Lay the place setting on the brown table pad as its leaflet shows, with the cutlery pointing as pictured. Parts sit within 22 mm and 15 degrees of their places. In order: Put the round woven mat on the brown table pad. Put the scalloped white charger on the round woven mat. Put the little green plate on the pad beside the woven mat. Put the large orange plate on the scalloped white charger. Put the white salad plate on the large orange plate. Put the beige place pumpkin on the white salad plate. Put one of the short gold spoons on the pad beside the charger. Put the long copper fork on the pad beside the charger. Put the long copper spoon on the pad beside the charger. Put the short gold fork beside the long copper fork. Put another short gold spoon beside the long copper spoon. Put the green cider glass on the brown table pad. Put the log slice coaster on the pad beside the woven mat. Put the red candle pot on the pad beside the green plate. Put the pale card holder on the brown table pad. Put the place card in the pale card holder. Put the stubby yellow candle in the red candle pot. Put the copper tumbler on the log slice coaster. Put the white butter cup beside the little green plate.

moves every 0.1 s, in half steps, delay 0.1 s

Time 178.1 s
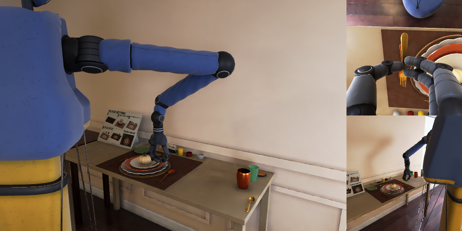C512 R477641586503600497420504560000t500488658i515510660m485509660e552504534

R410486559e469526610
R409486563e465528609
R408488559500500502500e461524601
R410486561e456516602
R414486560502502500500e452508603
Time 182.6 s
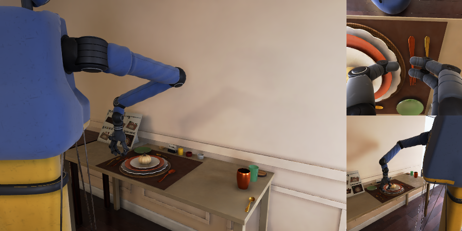C512 R415653634500600500420500560022t500477658i515522660m485522660e508519609

R584494428498498498500
R584494430
R584494430
R584494432498500498500
R584494432498498498500e569478410
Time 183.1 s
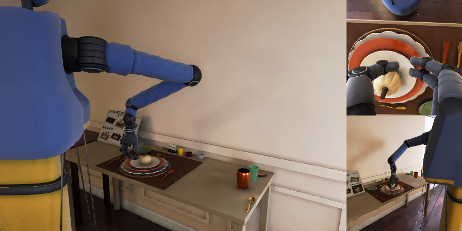C512 R438652615501600499419501559022t500477658i515522660m485522660e528516587

R583496434e564476407
R585496434e561476399
R586496432500498498500
R587494436
R589496433
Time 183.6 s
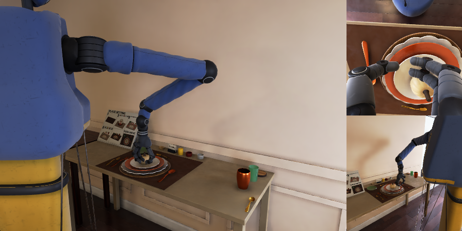C512 R461652597502600499418502558022t500477658i515522660m485522660e544509559

R587496436500500498500
R585496436
R587496437498498498500
R589496437
R588498439500498498500
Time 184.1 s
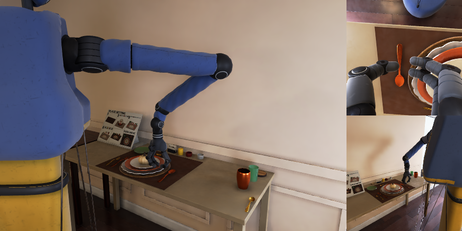C512 R485651580502600498418503557022t500477658i515522660m485522660e553502528

R589498437
R590498439
R592498439500498498500e503468390
R592498439
R590498441500500498500
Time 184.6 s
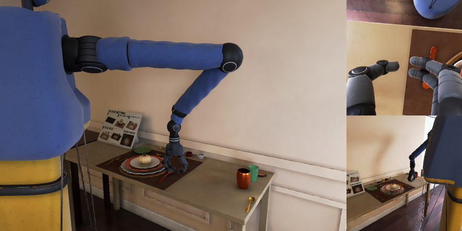C512 R509651563503600498417504555022t500477658i515522660m485522660e554493499

R592498439
R592498443500498498500e492476422
R590500443e489476429
R592500443500498498500e488478437
R594500442e489480443
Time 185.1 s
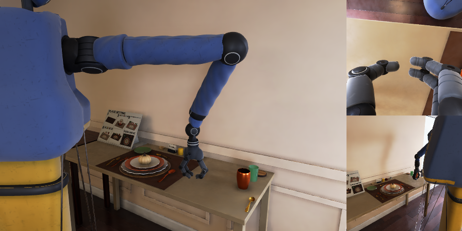C512 R534652547504600497416505554022t500477658i515522660m485522660e551485478

R592498445e488482453
R592502445500500498500e490482463
R592502445e491490467
R595498448500498498500e492488475
R593502447e496490486
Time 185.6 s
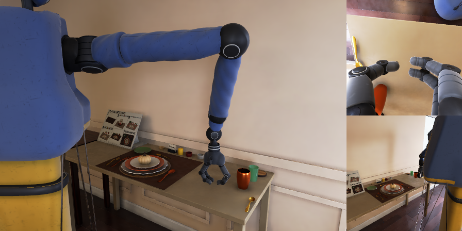C512 R559652532504600496416506553022t500477658i515522660m485522660e548480467

R593502447499498496500e496494486
R595500448e499498496
R593504449e500502500
R584500456500498498500e503506508
R571500460
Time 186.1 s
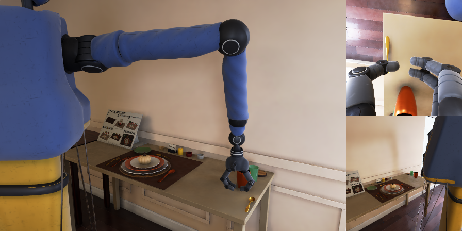C512 R584654517505600496415507552022t500477658i515522660m485522660e547479464

R552498471
R533500481
R515498492
hold
R498496500
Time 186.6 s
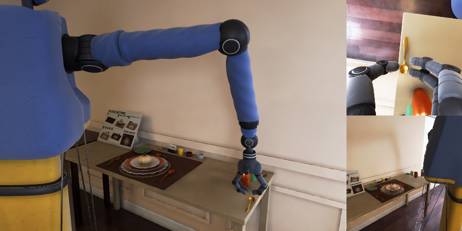C512 R593654513506600496415507552022t500477658i515522660m485522660e547479464

hold
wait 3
R498512500
R498526500
R498534500
R498536500e512532535
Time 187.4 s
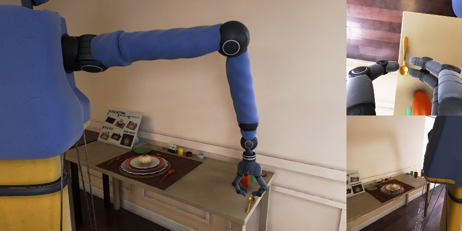C512 R593658513506600496415507552022t500477658i515522660m485522660e548481468

R496536503e509530531
R498532498500502498500
R496528499
R498518500e511514543
Re508506535
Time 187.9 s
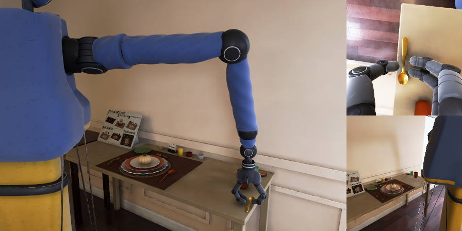C512 R593667513507600496415508552022t500477658i515522660m485522660e550486475

R498500498
hold
hold
R498500500t500504500i500495500m500496500
Rt500505500m500495500
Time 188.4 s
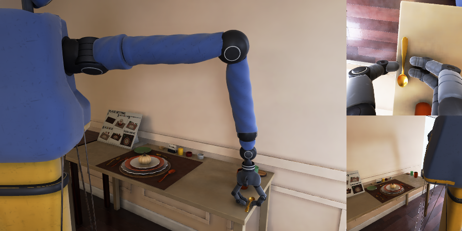C512 R593668512507600496415508552022t500477658i515522660m485522660e551486476

R498500500i500495500m500495500
Rt500503500i500495500m500495500
Rt500503500i500495500m500495500
Rt500503500i500495500m500495500
Rt500504500i500494500m500495500
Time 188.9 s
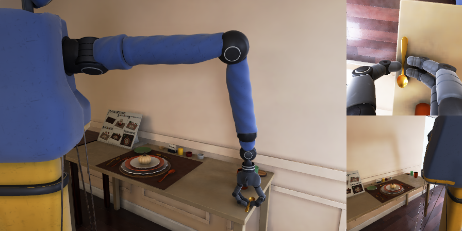C512 R593669513507600496415508552008t500484659i515514660m485514660e551486476

Rt500504500i500494500m500495500
Rt500499500i500499500m500498500
Rt500501499i500498498m500499499
Rt500502497
Rt500503498
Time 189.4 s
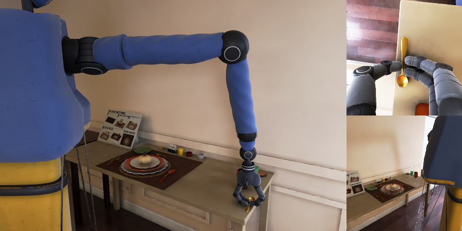C512 R593669513507600496415508552002t500485659i515510660m485510660e551486476

R498492500t500503499i500498499m500498499
R498488500
R496482501
R492476503i500498499m500498499
R472474517500500502500
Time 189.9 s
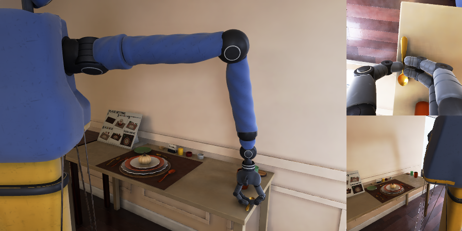C512 R593666513507600496415508552000t500487658i515509659m485509659e550484474

R448476533t500502499
R427482548502502502500i500498500m500498499e500502502
R416490556503504504500e504514510
R412496559e504514515
R410496561503502504500
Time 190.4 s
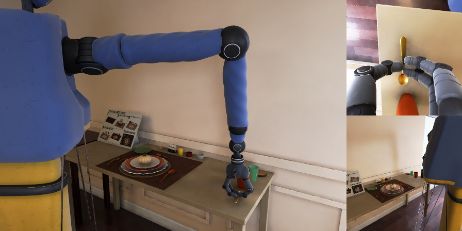C512 R576662524505600497416506554000t500487658i515509660m485509660e550483473

R410498561503504504500
R412494559501504504500
R412496557501502504500e510520535
R412496557503502504500e508522535
R410496559503502504500e509522541
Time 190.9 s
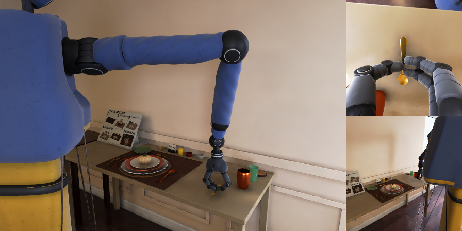C512 R553662541502600499417503556000t500487658i515509660m485509660e552487479

R410498555501502504500
R412492561503504504500
R410496559503504504500
R410496559503502504500
R410496557503502506500
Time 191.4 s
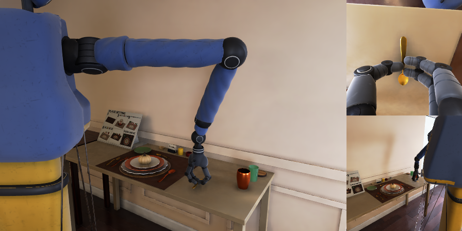C512 R530662557500600500419500559000t500487658i515509660m485509660e554492493

R410496557
R412496557503502504500
R414496556503504504500
R417496554
R428504546501502504500
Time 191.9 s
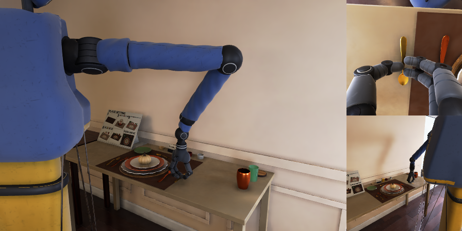C512 R507662574497600502421496561000t500487658i515509660m485509660e554498512

R443512535m500497498
R468520517
R488522504
R497514496
R499504496502500500500
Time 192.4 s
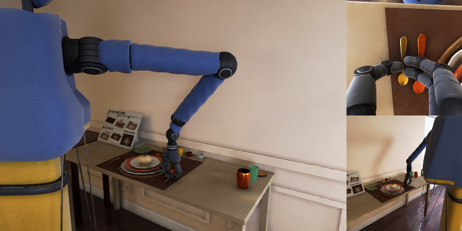C512 R497667580495600502421495561000t500487658i515509660m485509660e553503522

R500498498
hold
Rt500501500m500498499
Ri500499500m500499500
Rt500499500i500501500m500501500
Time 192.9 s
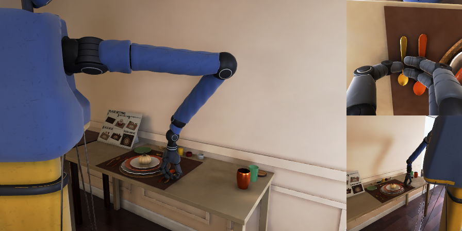C512 R498667580496600503421495561000t500487658i515509660m485509659e554503522

R498498498t500498500i500502500m500503500
Rt500496500i500504500m500504500
Rt500495500i500505500m500505500
R500498498t500493500i500509500m500508500
Ri500507500
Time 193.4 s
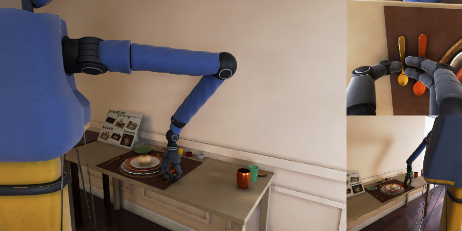C512 R497667580496600503421495561008t500482658i515513660m485513659e554503522

R498494498
R498480498m500502501
R498462498
R498448498
R500442498t500501501
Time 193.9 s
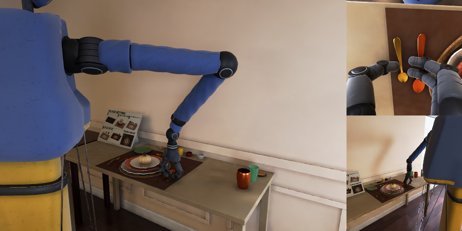C512 R497662580496600503421494561018t500478658i515519660m485519660e554500517

R500452498
R500466498
Rt500501500
R498494498
hold
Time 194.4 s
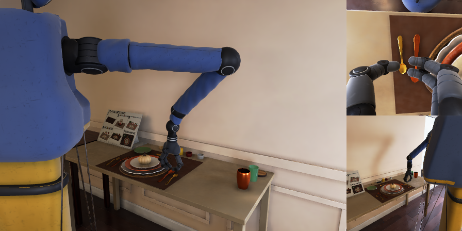C512 R498654580496600503421494561017t500479659i515519660m485519660e554498513

hold
R498496498
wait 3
Rt500498503i500503503m500503503
R497496496t500483513i500518513m500518513
Rt500460520i500544520m500543520
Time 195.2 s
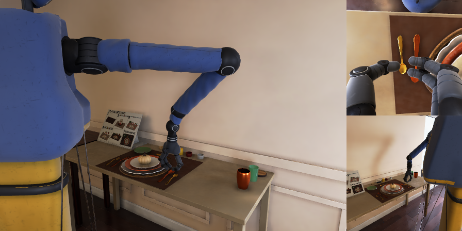C512 R498654580496600503421495561021t500478661i515521663m485521663e554498513

Rt500442515i500557515m500557515
Rt500449504i500550504m500550504
hold
Rt500487497i500513497m500513497
Rt500495498
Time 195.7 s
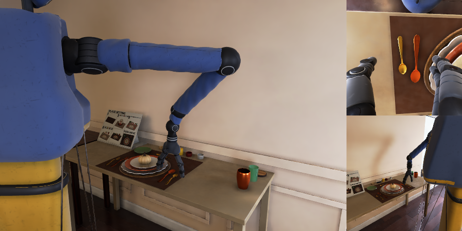C512 R498653580496600503421495561152t500411678i515587679m485587679e554498512

Rm500502499
R504488499t500508499i500492499m500492499
R512470498t500512500i500488500m500488500e499494468
R536460498t500512499i500490499m500490499e502490447
R569462499500500498500t500509499i500490499m500490499e500488439
